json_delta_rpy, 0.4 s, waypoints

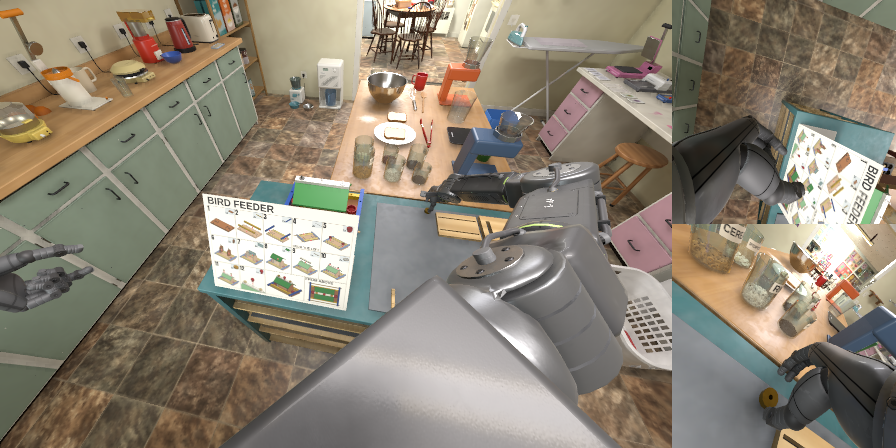R 389 -678 50, 0 1 -100, 67 -74 0, 42, tips 13 12 104, 20 67 106, 5 66 105, -8 34 55, -18 33 50. L 505 201 356, 22 -89 -40, 2 -41 91, 25, tips 13 -13 105, 13 -66 106, 6 -37 62, -8 -34 56, -18 -33 50. Base. Head -35 52. Camera 115 -45 685, 50 -35 -79, -57 -82 0

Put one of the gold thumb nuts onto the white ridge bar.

{"right": {"position": {"x": -1.4, "y": -2.4, "z": -3.3}, "rotation": {"roll": -0.2, "pitch": 0.0, "yaw": -0.1}, "thumb": {"thumb_x": 0.2, "thumb_y": 0.0, "thumb_z": 0.0}, "index": {"index_x": 0.0, "index_y": 0.1, "index_z": 0.0}, "middle": {"middle_x": 0.0, "middle_y": 0.1, "middle_z": 0.0}, "ring": {"ring_x": 0.0, "ring_y": 0.0, "ring_z": 0.1}, "little": {"little_x": 0.1, "little_y": -0.1, "little_z": 0.0}}, "left": {"position": {"x": 0.0, "y": 0.4, "z": -0.3}, "grip": 0.32, "thumb": {"thumb_x": 0.1, "thumb_y": 0.1, "thumb_z": 0.0}, "index": {"index_x": 0.0, "index_y": -0.1, "index_z": 0.0}, "middle": {"middle_x": 0.0, "middle_y": 0.0, "middle_z": 0.1}, "ring": {"ring_x": 0.0, "ring_y": 0.0, "ring_z": -0.6}, "little": {"little_x": 0.1, "little_y": 0.0, "little_z": 0.1}}, "head": {"pan": 0.2, "tilt": 0.0}}
